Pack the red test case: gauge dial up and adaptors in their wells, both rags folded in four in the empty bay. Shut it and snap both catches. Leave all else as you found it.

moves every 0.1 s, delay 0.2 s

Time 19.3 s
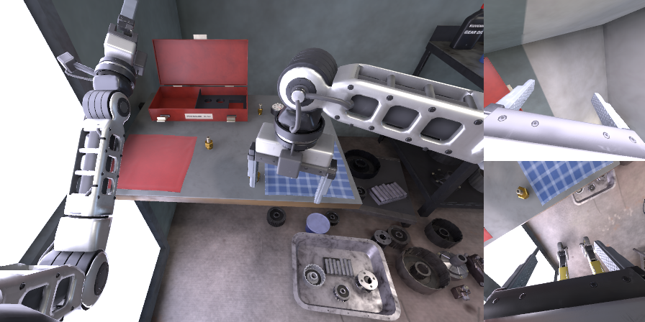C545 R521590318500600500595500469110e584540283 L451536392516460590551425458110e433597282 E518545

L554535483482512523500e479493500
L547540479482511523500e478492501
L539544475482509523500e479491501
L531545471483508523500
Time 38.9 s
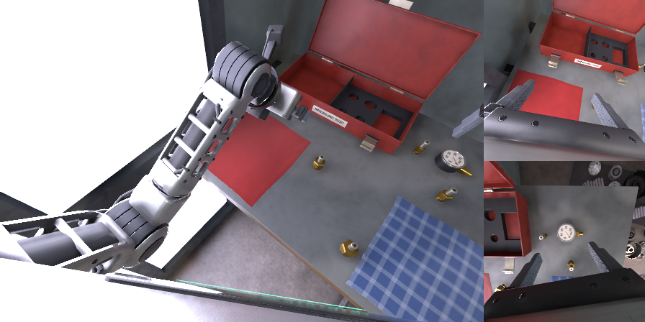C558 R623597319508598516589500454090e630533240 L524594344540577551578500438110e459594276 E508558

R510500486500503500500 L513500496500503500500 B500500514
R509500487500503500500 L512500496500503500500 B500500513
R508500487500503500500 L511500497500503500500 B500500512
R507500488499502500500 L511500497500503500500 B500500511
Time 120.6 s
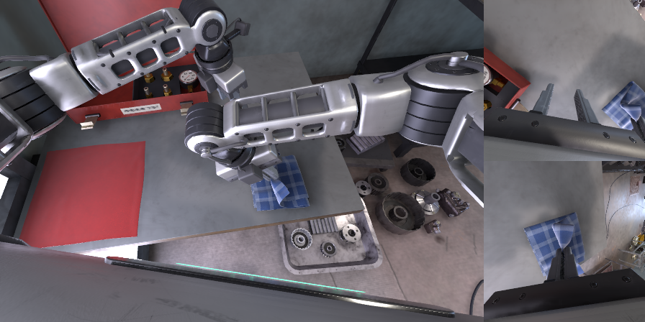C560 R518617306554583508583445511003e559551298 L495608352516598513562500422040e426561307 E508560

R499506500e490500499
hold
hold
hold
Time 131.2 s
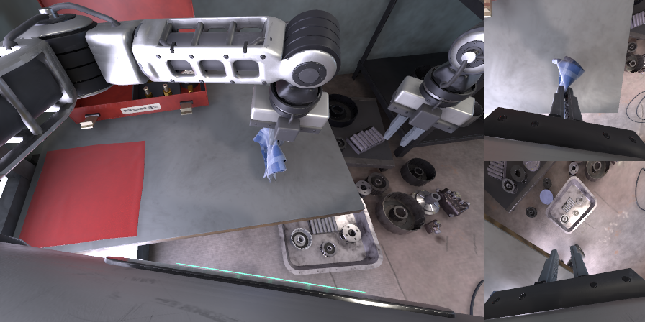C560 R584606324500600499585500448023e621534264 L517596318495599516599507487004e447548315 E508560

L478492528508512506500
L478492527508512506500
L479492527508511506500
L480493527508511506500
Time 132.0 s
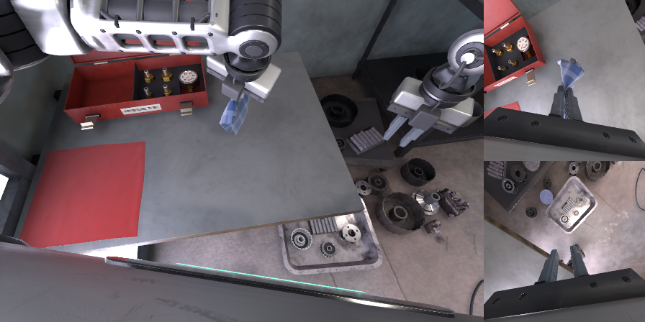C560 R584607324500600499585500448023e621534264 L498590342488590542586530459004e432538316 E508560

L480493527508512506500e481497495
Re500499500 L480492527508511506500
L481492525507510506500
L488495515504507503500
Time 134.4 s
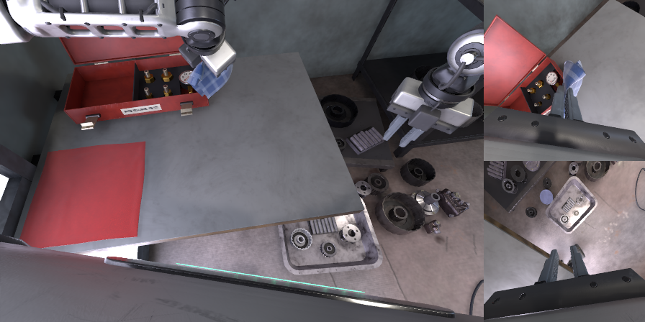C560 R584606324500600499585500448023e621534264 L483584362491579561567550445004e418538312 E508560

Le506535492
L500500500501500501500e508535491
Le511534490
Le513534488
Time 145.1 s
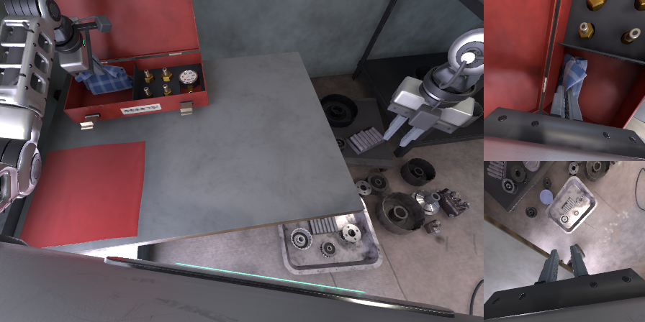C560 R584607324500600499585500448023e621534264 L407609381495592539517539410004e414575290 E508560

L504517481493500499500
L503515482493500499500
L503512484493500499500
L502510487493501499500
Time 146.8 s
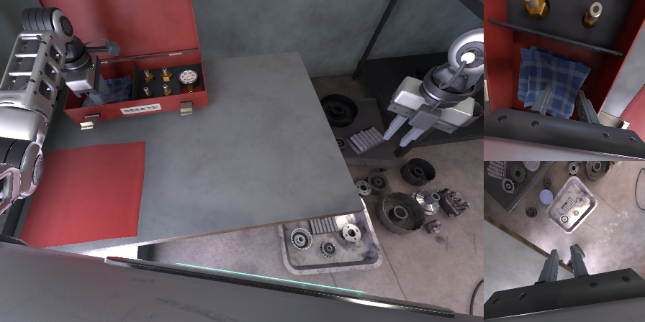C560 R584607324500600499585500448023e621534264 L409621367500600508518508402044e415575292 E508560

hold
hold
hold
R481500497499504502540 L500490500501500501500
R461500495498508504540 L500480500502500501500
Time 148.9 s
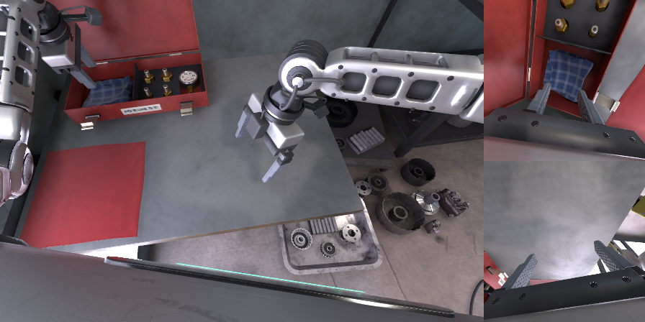C560 R504610315469595490545505411110e589547292 L408602370496597524518524405052e412575290 E508560

R455499495498510505500
R455500494498509506500
R454500495497509506500
R453501496497509505500
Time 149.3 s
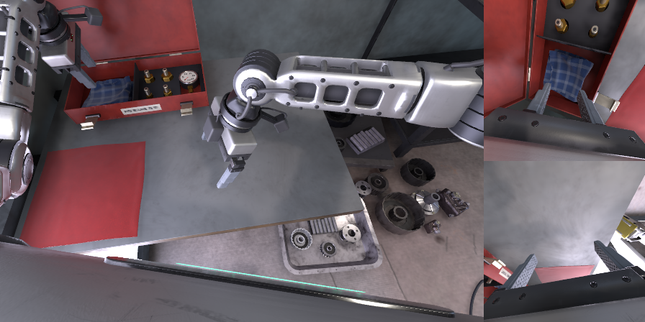C560 R481610312460591491529504404110e572552296 L408602370496597524518524405052e412575290 E508560

R452502495497509505500
R454502495498509505500
R462504495499506503500
R470506496
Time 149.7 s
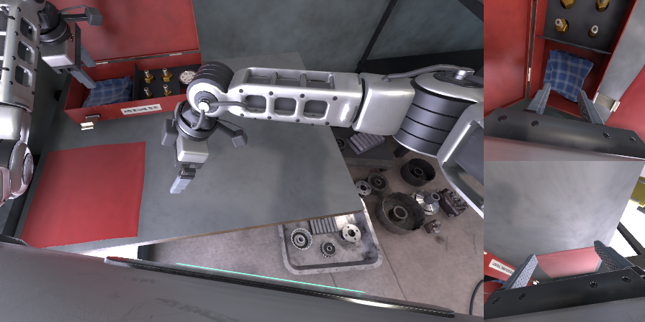C560 R463611310453588492517501401110e560555297 L408602370496597524518524405052e412575290 E508560

R473508496
R473508496
R473507495
R474507495
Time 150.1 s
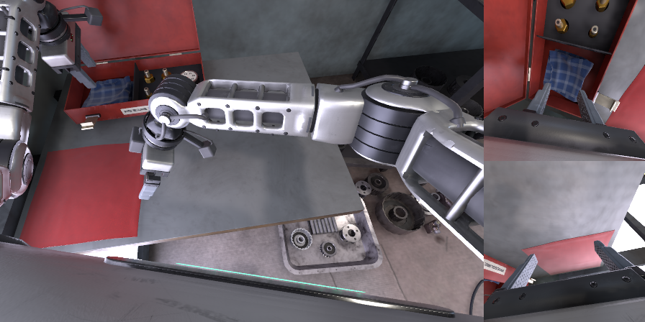C560 R449614308451587494513500401110e547557295 L408602370496597524518524405052e412575290 E508560

R482510497
R490512500
R494513501
R494511500
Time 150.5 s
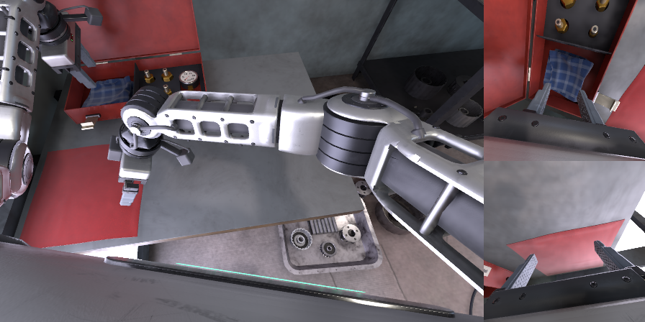C560 R439618307451587494514500401110e536559292 L408602370496597524518524405052e412575290 E508560

R497507499
hold
hold
hold
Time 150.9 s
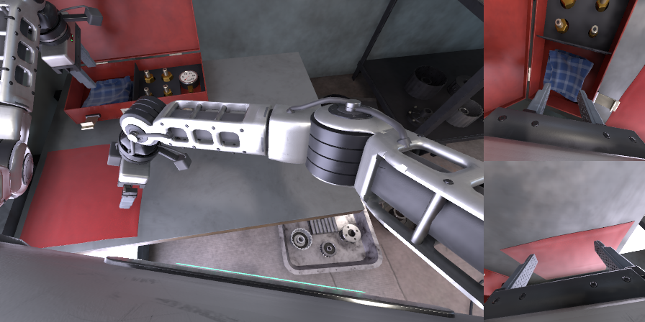C560 R437621307451587494514501401110e532560290 L408602370496597524518524405052e412575290 E508560

R500504501
R501509501499500501500e499500501
R501509500e500498502
R502506501500500500500e500498501
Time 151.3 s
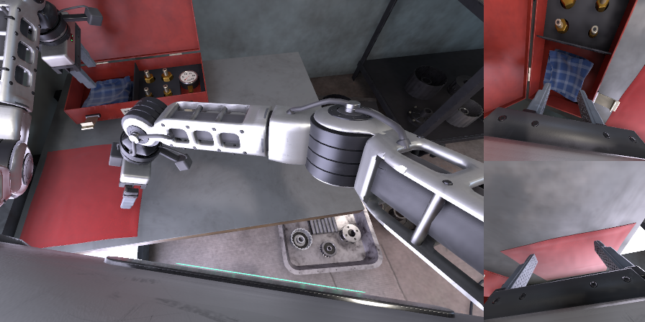C560 R437623307450587493514500401110e532560290 L408602370496597524518524405052e412575290 E508560

R503504501e502501500
R505504501e504505499
R507504502
R508504502
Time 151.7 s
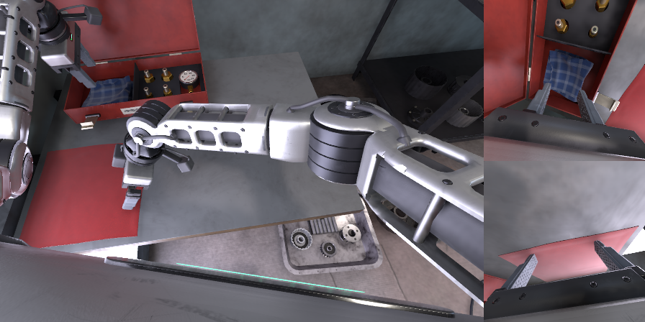C560 R438624307450586493514500401110e533560291 L408602370496597524518524405052e412575290 E508560

R508504502
R509504502
R511504502
R512504502
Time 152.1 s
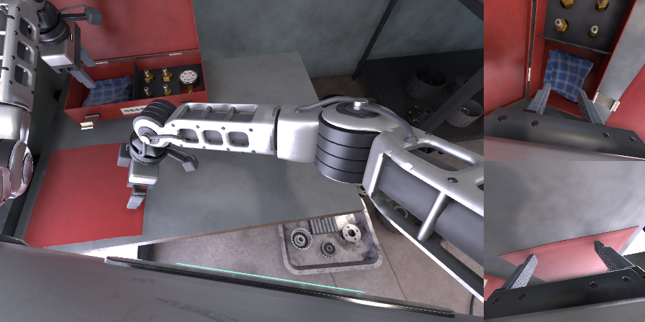C560 R440624308450586493514500401110e535561291 L408602370496597524518524405052e412575290 E508560

R516504503
R522504504
R525504505
R525504505
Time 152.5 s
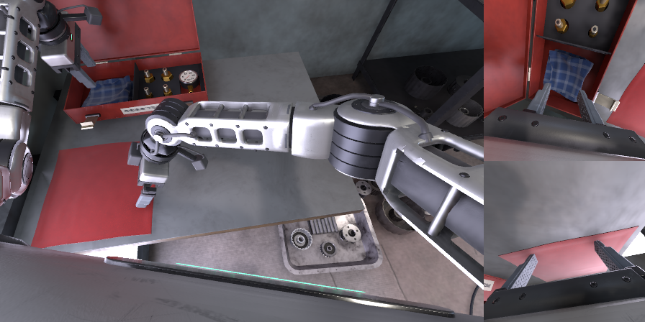C560 R446624308450586493514500401110e540561292 L408602370496597524518524405052e412575290 E508560

R524504504
R524504504
R524504504
R525504504
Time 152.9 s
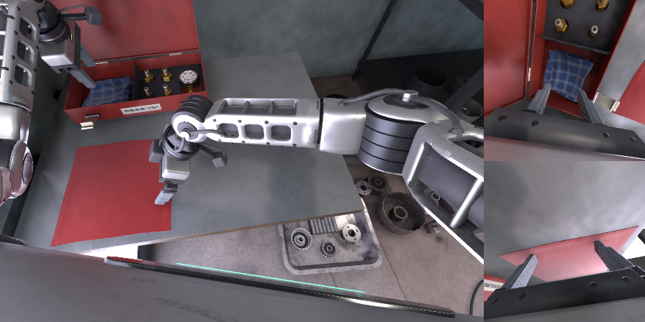C560 R456624310450586493514500401110e550561294 L408602370496597524518524405052e412575290 E508560

R525504504
R523504504
R514504502
R506504501
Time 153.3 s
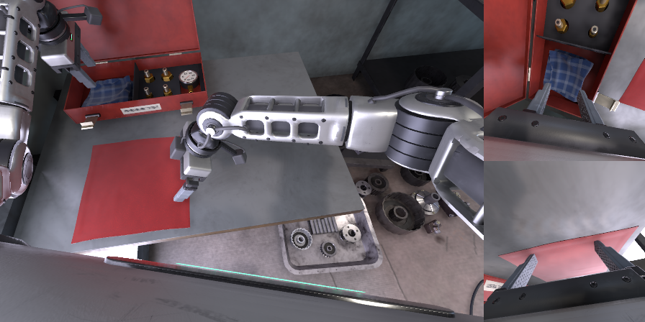C560 R466624312449586493514500401110e561560295 L408602370496597524518524405052e412575290 E508560

hold
hold
R508504502 L501500501500500499500
R515504503
R522505505
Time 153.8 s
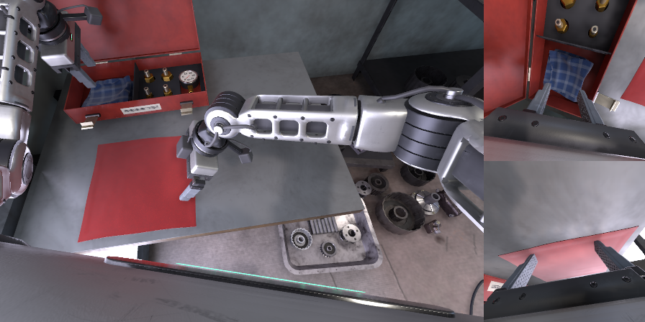C560 R468624312450586493514500401110e563560295 L408602370496597524518524405052e412574290 E508560

R527505507 L502500500
R531505508 L509500501
R531505508 L518500501
R530505507 L521498501
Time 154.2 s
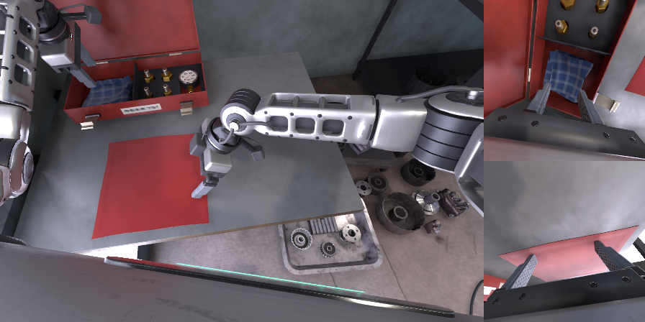C560 R477624314449586493514500401110e572560293 L409602370497597524518524405052e413575290 E508560

R530505507 L521497501
R530505506 L521498501
R530505506 L521499501
R530506506 L520499501
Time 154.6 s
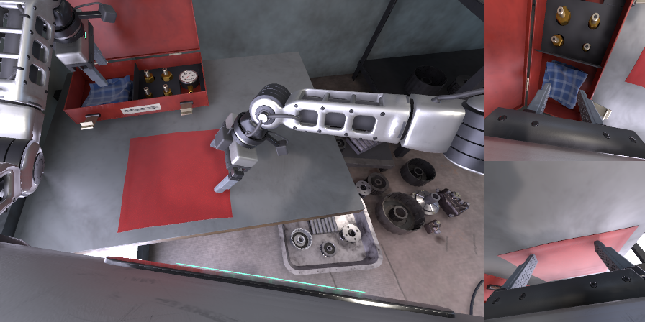C560 R489624317449586493513500401110e581558291 L418601370496597524518524405052e417576292 E508560

R530506505 L521499500
R531506505 L521500499
R531505505 L521502498
R531505506 L521503497499501500500
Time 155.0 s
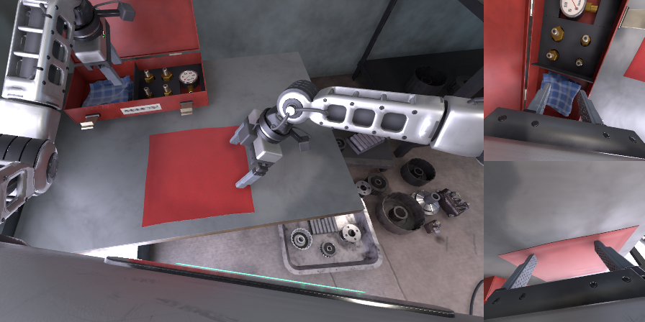C560 R499624320449586493513500401110e588558289 L426600370496597524518524405052e420577292 E508560

R530504506 L520503497
R530504506 L520502498
R529504506 L520502498
R529504506 L521501498499501500500
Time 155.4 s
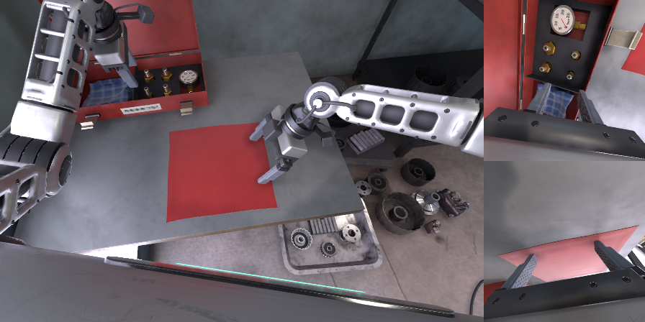C560 R513624322450586493513500401110e597556284 L436601369496597523517523404052e425579293 E508560

R530504507 L521501497e514503502
R530505507 L521501497
R530505507 L520502496499500499500
R530505507 L520502497
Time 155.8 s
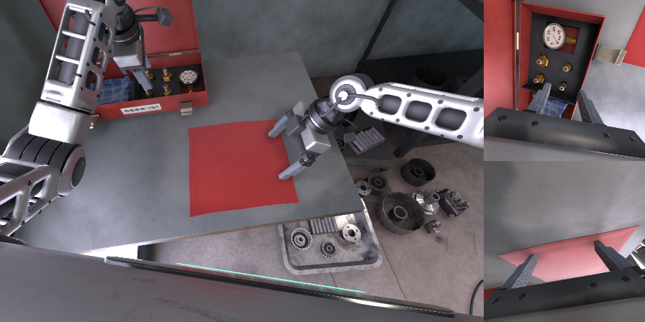C560 R524624325450586493513500401110e601555281 L444602368497597522516523404052e429580293 E508560

R530505506 L522503497499501500500
R530505505 L522502497
R529505505 L522502497
R522505504 L521502498499500500500
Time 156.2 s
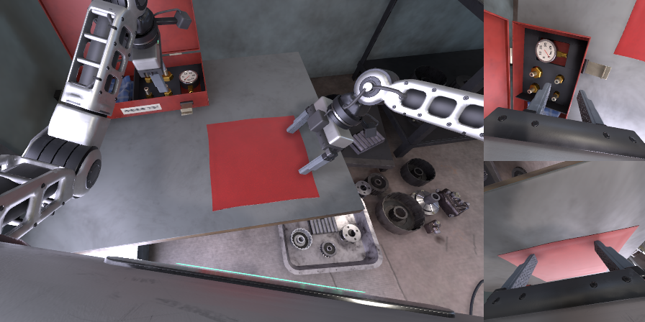C560 R538624329450586493513500401110e606554277 L455603366497598521516521404052e435581294 E508560

R514505502 L521502498
R510505501 L521502497499501500500
R510505501 L521502496
R510505501 L521502497
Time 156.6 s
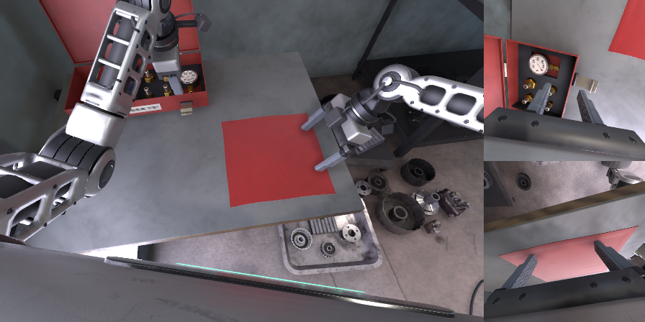C560 R545624330450586493513500401110e608553275 L464603365497598520515520403052e440581295 E508560

R509504501 L521503498499500500500
R507501500 L518504497498500500500
R505497501500500498500 L516505495498501500500
R501490504501500494500 L514506493497501499500
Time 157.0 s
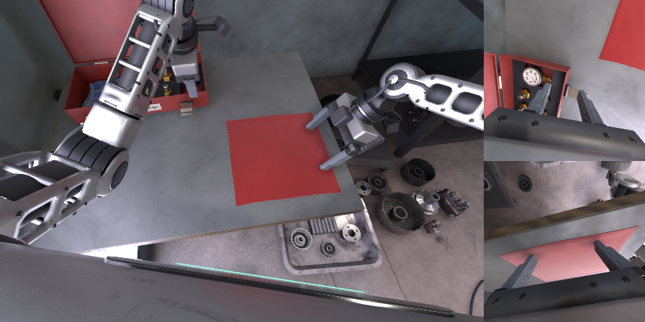C560 R548624331450586493514500401110e608553275 L472604363497598519515519403052e444581295 E508560

R499485507502500491500 L514507492497500499500
R499490505501500494500 L514507493497500500500
L514506493497501500500
R501500500 L514505493
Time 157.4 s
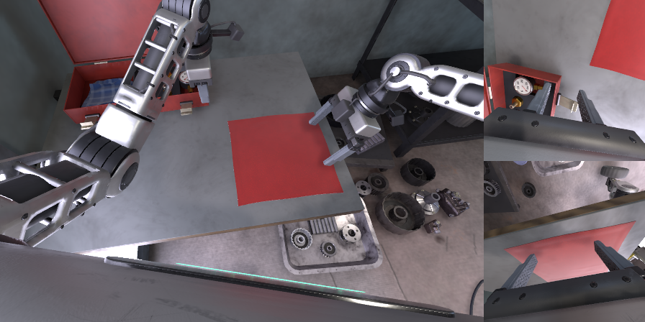C560 R549620332457590494513500401110e608550276 L479607360498599515514515402052e448582295 E508560

L514506492498500499500
L514506493497500499500
L514506494497501500500
L514506494497501500500
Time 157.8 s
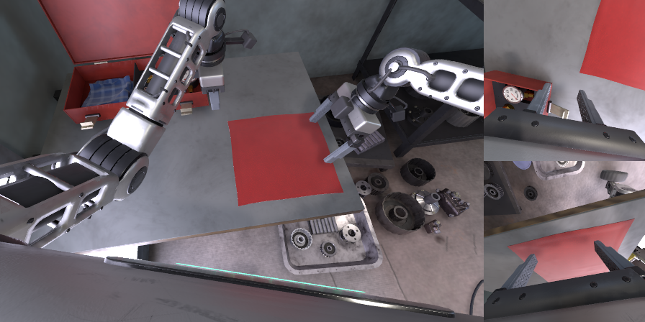C560 R549619333458591494513500401110e608549277 L486610357499599511514511402052e453582294 E508560

L513506494
L508504496499500499500
L503501498
hold
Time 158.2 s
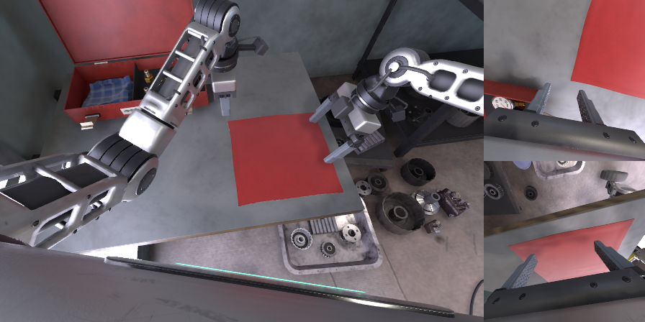C560 R549619333458591494513500401110e608549277 L492612354499600508513508401052e456582293 E508560

hold
R499500511501500494460e491493512 L500500500500500500496
R498500522501500489460
R497498526502500487460
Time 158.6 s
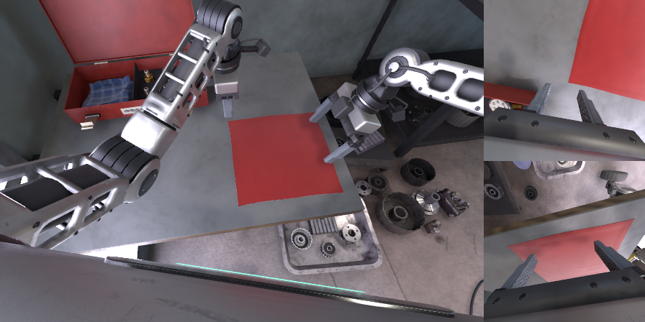C560 R549619333459591494513500401110e608549277 L492612354500600507513507401051e456582293 E508560

R498498525502500487470 L500501500
R499498525502500487500 L503505496498500500500
R499498524502500487500 L506510492497500500500
R499501520502500489500 L508511491497500500500
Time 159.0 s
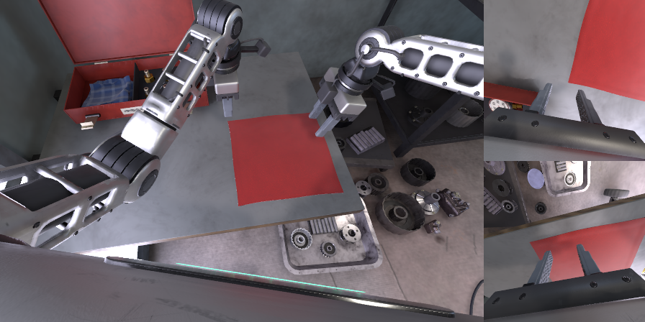C560 R548619346480598497513500401047e596545289 L493613353500600506513506401048e456582293 E508560

R499504514502500491500 L507511491497500500500
R499506512502500491500 L507512491497500500500
R500506511501500491500 L507511491497499500500
R500506507 L504510495
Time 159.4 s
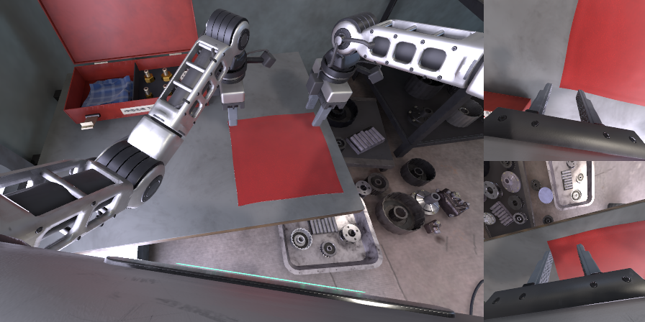C560 R547620353495600500513500401047e586544294 L496618349499600501513501401048e458584291 E508560

R500506503 L502509499
R500507501 L501508499
R500507501 L501507499
R500506501 L500507500
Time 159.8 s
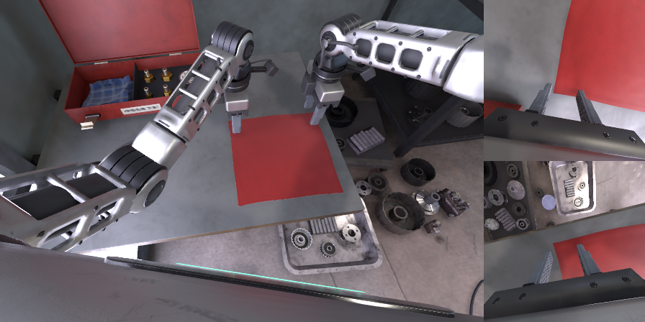C560 R547622355500600500513500401047e582545296 L497622348499600500514500401048e459584290 E508560

R500506500 L500506500
R500506500 L500506499
R500506500 L500506500
L500504500
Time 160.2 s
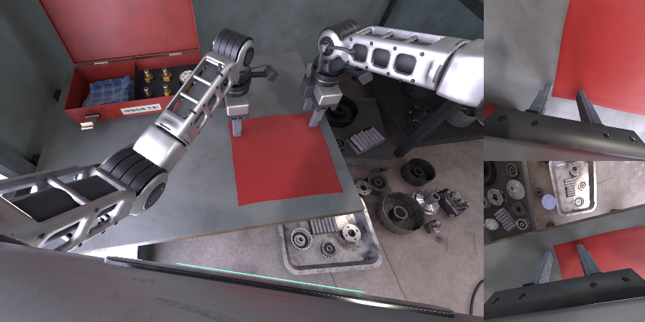C560 R547625355500600500513500401047e581546296 L497625348499600500514500401048e459585289 E508560

hold
hold
R500505500501500500460 L500504500500500500460
R500505500501500500460 L500504500500500500460
R500505500500500500460 L500504501500500500460
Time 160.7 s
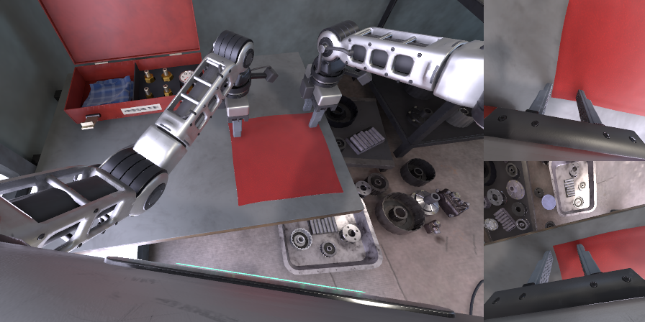C560 R548625356500600499513499401047e580547296 L497625348499600500514500401048e459585289 E508560

R500505501500500500492 L499504501
R500505500500500500495
hold
hold
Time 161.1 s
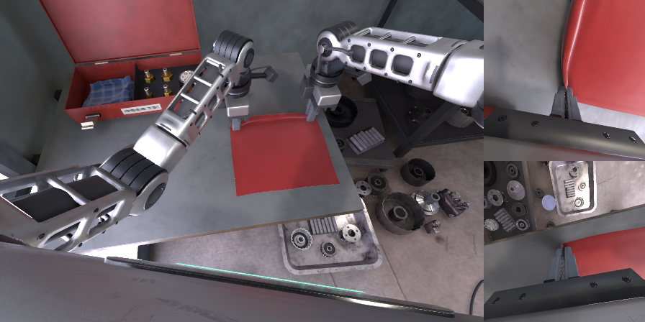C560 R547625356500600500513500401005e580547296 L498625348500600500514500401002e459585289 E508560

hold
hold
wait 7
R500495499502499501500 L499494500502500500500
R500486498504499501500 L500484498505501500500e499505494
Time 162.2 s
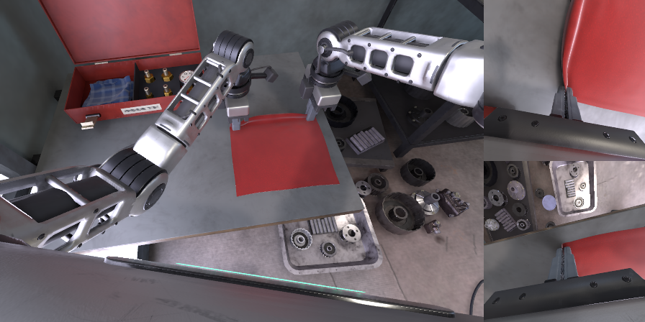C560 R547625356500600500513500401002e580547296 L498625348500600500514500401002e459585289 E508560

R501480496506500501500 L501479495506501500500
R502479492506501501500 L501481493506500501500
R502481491505500501500 L500483492505500501500
R501483490505500501500 L501485490505500501500
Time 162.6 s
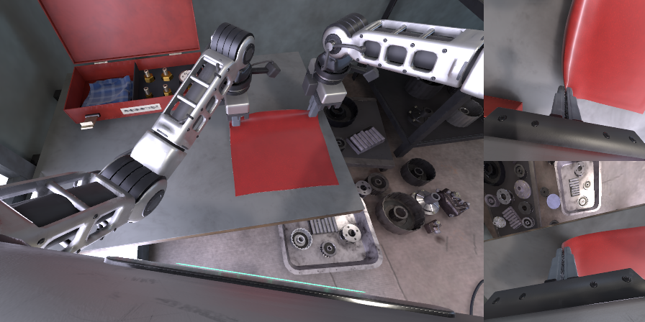C560 R548619354499600507514507401002e587543294 L498618346500600507513507401002e458587287 E508560

R500485487505500501500 L501486488505500501500
R501487485505500501500 L502487487505500501500
R502489483505500501500 L502488486506500501500e481500504
R503491482506500501500 L502490484506500501500e469495513
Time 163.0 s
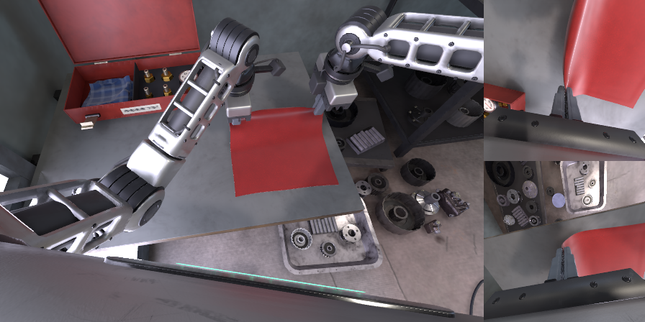C560 R548611349498599515514515402002e596538290 L498612341498599515513515402002e457589284 E508560

R502493481506500501500 L501493483505500501500e471493513
R502495481505500501500 L502495481504500501500e477493510
R502497481505500501500 L502497481504500501500e482495506
R502499480505500501500 L502499481505500500500e486497502
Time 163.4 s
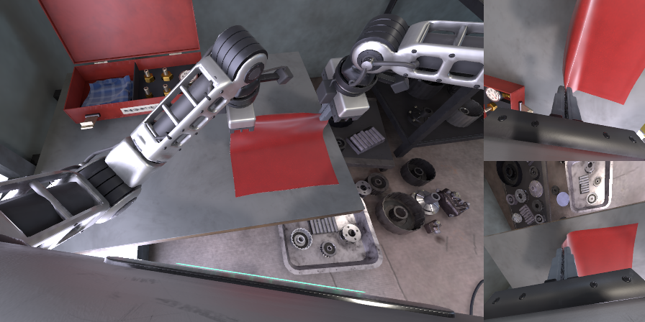C560 R549607339496597525513525404002e606535283 L499607333496597525512525404002e445587288 E508560

R503501479505500501500 L502501481505500500500e489500499
R503502480505500501500 L502504481505500501500e493502496
R503505480505500501500 L501506482505500501500e495505493
R502507481505500501500 L501507483505500501500e495506491
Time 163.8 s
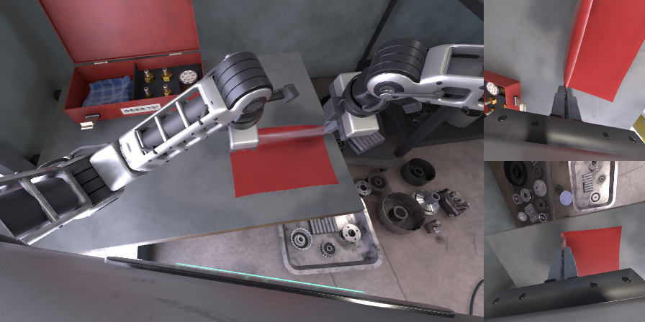C560 R550607331495595532513532406002e611536278 L500607325496595532512532406002e441586288 E508560

R502510483505500501500 L501509484505500501500
R502512485506500501500 L501511486506500501500
R501513486506500501500 L501513487506500501500
R501513488505500501500 L501513489505500501500
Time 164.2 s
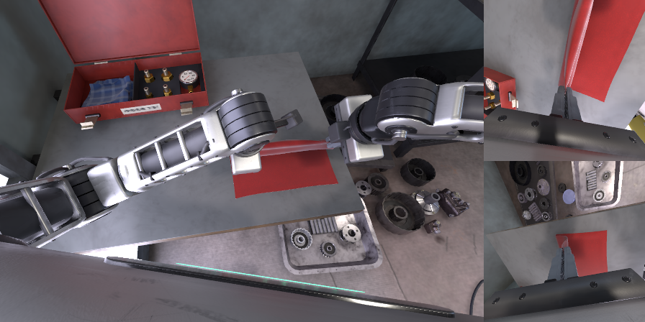C560 R551611323493592539512540409002e616538272 L500611318495592539512540409002e438589285 E508560

R500515490505500500500 L501514491505500501500
R501516492506500500500 L501515493506500501500
R500517495506500501500 L501516495506500501500
R500516497505500501500 L500515497505500501500
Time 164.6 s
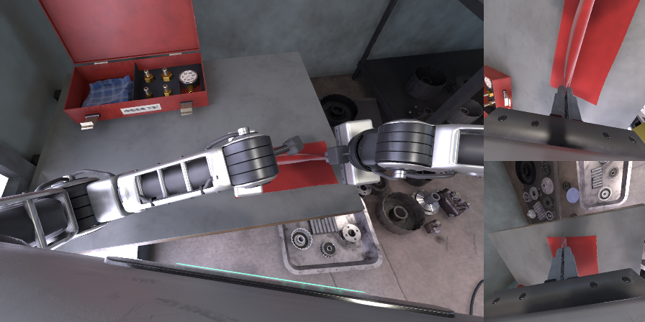C560 R551617318493588547512547413002e618543267 L501617313493588547511548413002e437591281 E508560

R500510498503500501500e499505499 L500509499503500500500
hold
hold
hold
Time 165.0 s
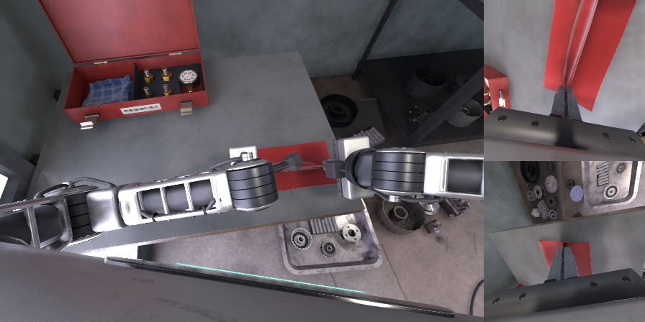C560 R551622317492585552511553416002e618547265 L501621312493585553511553416002e435592278 E508560

R500498500498500499528 L500498500498500500527
R501497501496500499500 L500496500495500500500
R501498501491501498500 L501497500491500499500
R501499500487501497500 L501499499487500498500
